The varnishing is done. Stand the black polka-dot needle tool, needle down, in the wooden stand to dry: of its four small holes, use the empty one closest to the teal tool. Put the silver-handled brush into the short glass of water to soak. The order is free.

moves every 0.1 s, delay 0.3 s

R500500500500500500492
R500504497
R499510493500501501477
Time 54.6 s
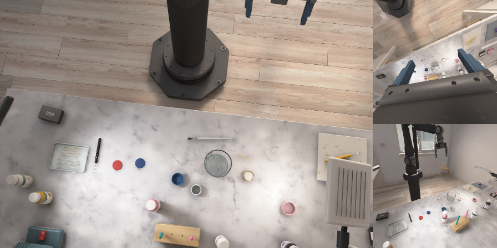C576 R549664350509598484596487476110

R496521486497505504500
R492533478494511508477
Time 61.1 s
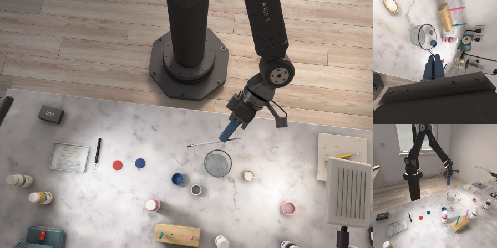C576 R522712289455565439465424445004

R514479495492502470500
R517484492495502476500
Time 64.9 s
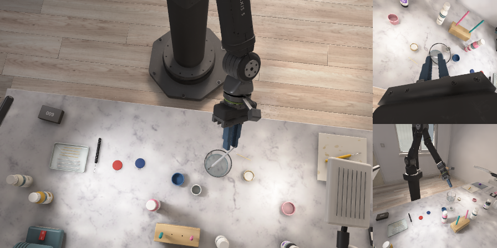C576 R526716285493566425418454467017

R464489500501527480500
R467492500501526478500
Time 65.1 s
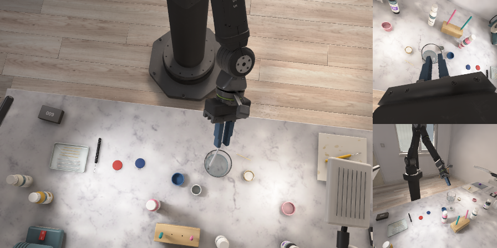C576 R517710285488566426409463482022

R470496500500526477500
R470496500500526476500
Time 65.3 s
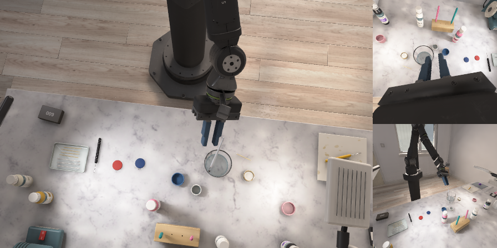C576 R509707285483568429403477501020

R472498501500524476500
R472499501500523476500
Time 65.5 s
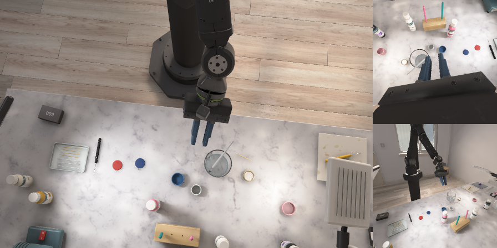C576 R504706285482571431402489514020

R472501501500523476500
R472502502500524475500
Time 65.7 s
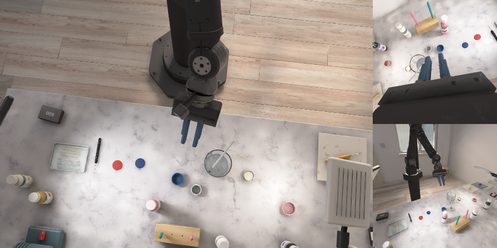C576 R498705285482574435406506532020

R475503502499522476500
R477504502499521476500
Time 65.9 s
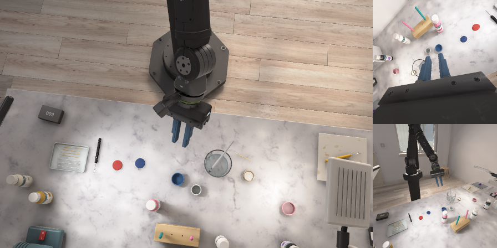C576 R492706285485576437415522547020

R477505502499520477500
R478505502499520477500
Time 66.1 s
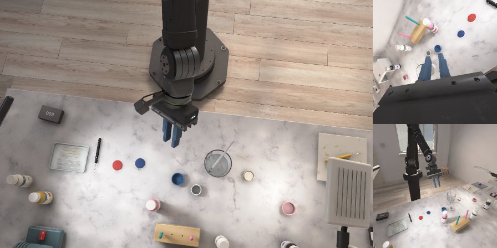C576 R486706286488579440429536561020

R479506502499519478500
R479506502499519477500
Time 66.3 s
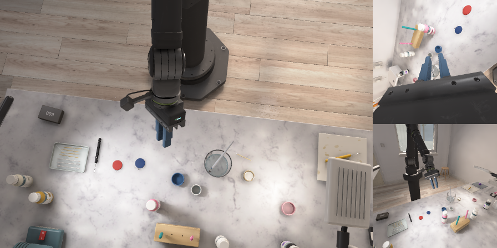C576 R480707286494580440450549571020

R478507502498520476500
R478507502498521475500
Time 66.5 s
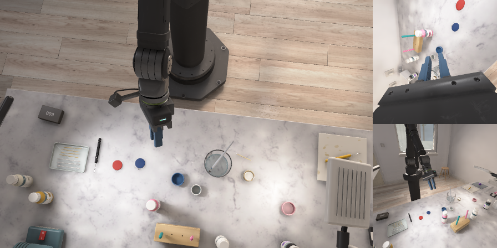C576 R476708287498580440469556577020

R477509502498522474500
R477510502498522473500
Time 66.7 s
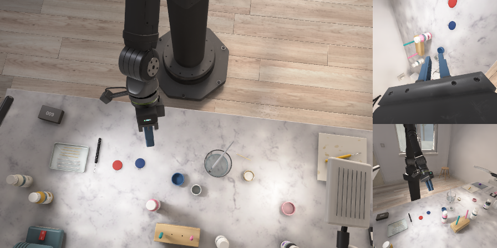C576 R471710287504579439490561579020

R477511502497522473500
R477511502497522474500
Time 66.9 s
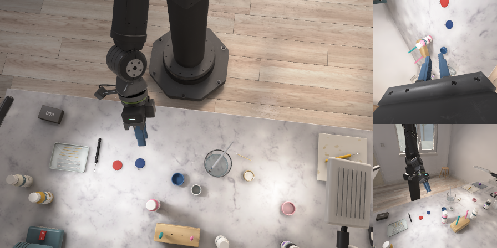C576 R468711288507578438508562578020

R476512503497522474500
R475512503496523474500
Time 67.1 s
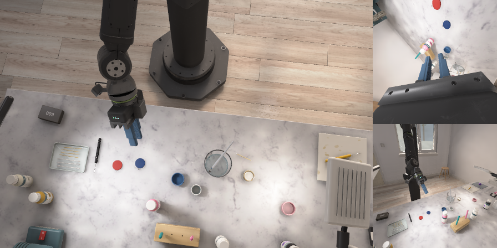C576 R463713288512575435532559574020

R474514503496524475500
R475515503496524476500
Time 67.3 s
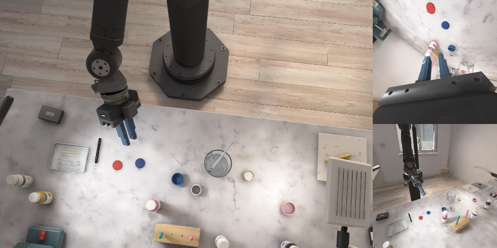C576 R458716288515571432554552566020

R474517503495525477500
R473519504494526479500
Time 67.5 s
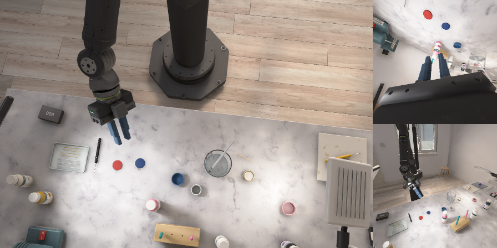C576 R453718289516566427573542554020

R469523505495527481500
R467527506496527483500
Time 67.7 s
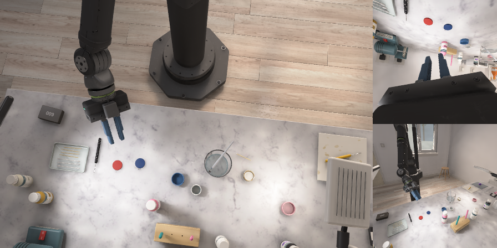C576 R448721290514561422587529539020

R468530506497523487500
R473529506499516493500
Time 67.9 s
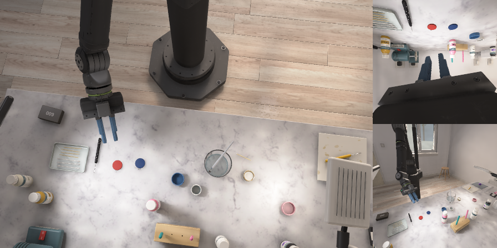C576 R442726291508557418596517521020

R481523503501509497500
R490517501501504498500
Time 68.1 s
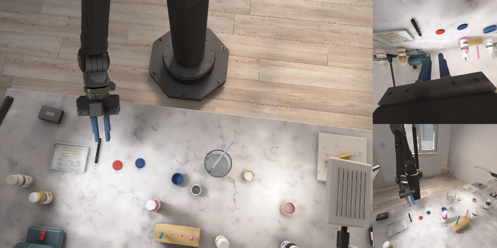C576 R433733292497554416600503498020

R497508500
hold
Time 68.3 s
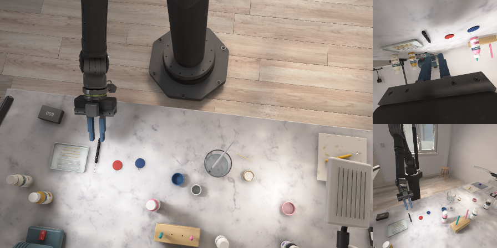C576 R429739293492554416600500491020

R500500500
hold
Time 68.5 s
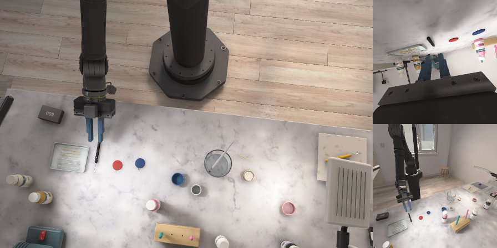C576 R428741293492555417600499490020

hold
R500504497
R499509494
R499515491
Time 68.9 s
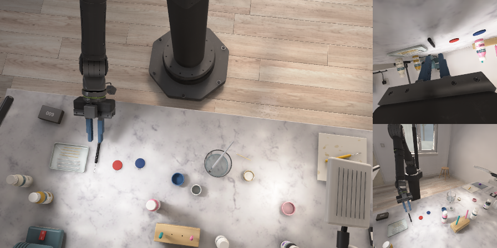C576 R428741293492555417600500490020

R499517491
R499516493
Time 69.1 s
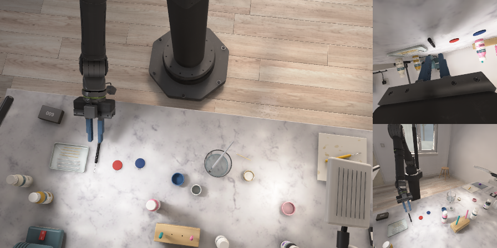C576 R428741293492555417600500490020

R499512496
R500508498
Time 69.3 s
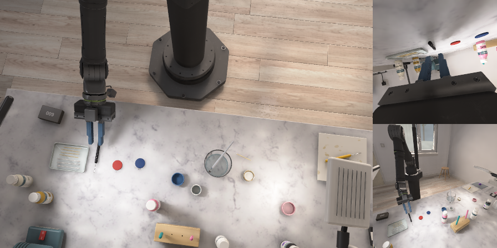C576 R427745291492555417600500490020

R500505499
hold
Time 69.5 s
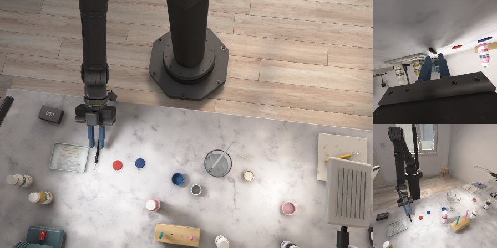C576 R427748289492555417600500490020

hold
R500500500500500500480
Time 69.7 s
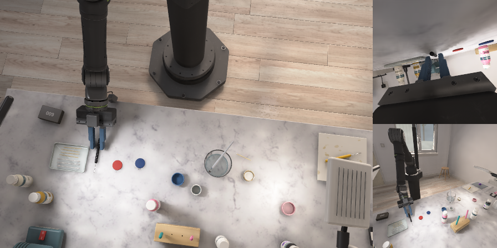C576 R427750289492555417600500490020

hold
hold
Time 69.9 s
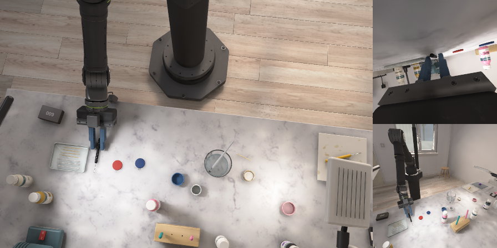C576 R427750289492555417600500490020

hold
hold
hold
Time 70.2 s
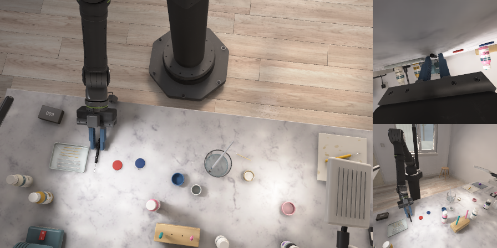C576 R427750289492555417600500490008

R500499500
R500496500
R500491500
R500483500
